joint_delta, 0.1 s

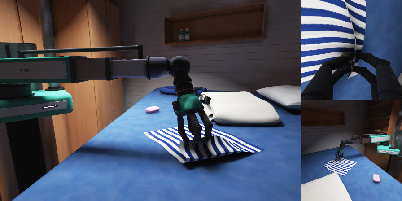R joints -45 110 110 -19 -76 55, 646 481 53, 40 -5 -91, 91 -12 41, 1, tips 18 0 142, 18 17 142, -18 9 140, -18 -8 140. Torso joints 647. Camera 1011 84 298, -82 53 -21, 54 84 -2

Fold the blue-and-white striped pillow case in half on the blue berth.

R497498498499499503499t500507496i500493498m500495498r500504498
